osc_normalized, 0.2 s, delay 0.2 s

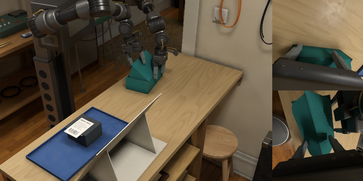R 517 -31 987, 32 -2 -95, 95 -3 32, 72. L 633 11 912, 3 -19 -98, -4 -98 19, 100. Base. Camera 1173 -1489 1879, -34 75 -56, 91 41 -1

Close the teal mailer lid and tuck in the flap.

[0.014, -0.002, -0.024, 0.000, 0.000, 0.000, -0.30, 0.000, 0.000, 0.000, 0.000, 0.000, 0.000, -0.82, 0.000, 0.000, 0.000]
